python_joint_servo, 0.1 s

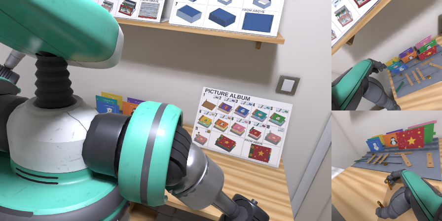R joints 18 47 -50 113 47 -22 59, 408 -7 36, -9 81 -58, 99 10 -1, 69, tips 15 5 124, 24 87 126, 6 90 125, -10 43 56, -22 42 51. L joints 84 39 -33 102 57 -115 37, 507 215 439, 0 0 -100, -100 0 0, 96, tips 15 12 123, 21 -106 124, 4 -106 125, -13 -107 122, -28 -104 102. Torso joints 290. Base. Camera -324 -280 679, 88 16 -45, 22 -97 8
right.servo_j([0.313, 0.826, -0.872, 1.972, 0.825, -0.383, 1.027])
right.gripper.move(0.069)
right.move_thumb(0.015, 0.005, 0.124)
right.move_index(0.024, 0.087, 0.126)
right.move_middle(0.006, 0.090, 0.125)
right.move_ring(-0.010, 0.043, 0.056)
right.move_little(-0.022, 0.042, 0.051)
left.servo_j([1.461, 0.684, -0.580, 1.778, 0.992, -2.005, 0.645])
left.gripper.move(0.096)
left.move_thumb(0.015, 0.012, 0.123)
left.move_index(0.021, -0.106, 0.124)
left.move_middle(0.004, -0.106, 0.125)
left.move_ring(-0.013, -0.107, 0.122)
left.move_little(-0.028, -0.104, 0.102)
torso.move(0.290)
base.move(0.000, 0.000, 0.000)

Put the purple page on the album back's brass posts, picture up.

right.servo_j([0.314, 0.825, -0.871, 1.973, 0.825, -0.388, 1.030])
right.gripper.move(0.085)
right.move_thumb(0.016, -0.004, 0.124)
right.move_index(0.024, 0.097, 0.126)
right.move_middle(0.006, 0.098, 0.125)
right.move_ring(-0.010, 0.041, 0.062)
right.move_little(-0.021, 0.040, 0.056)
